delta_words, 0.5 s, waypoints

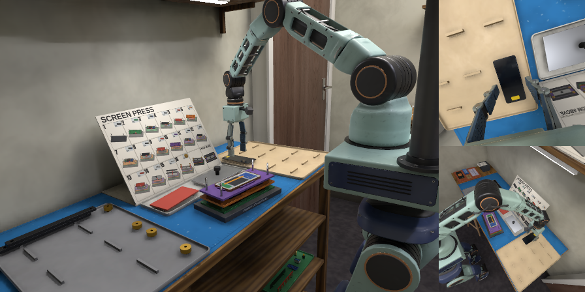R 53 375 1245, 0 100 0, -63 0 -78, 70. Base. Camera 430, -1 28 96, 100 5 0

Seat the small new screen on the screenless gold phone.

R right 4 down 26 away 1 ccw 1
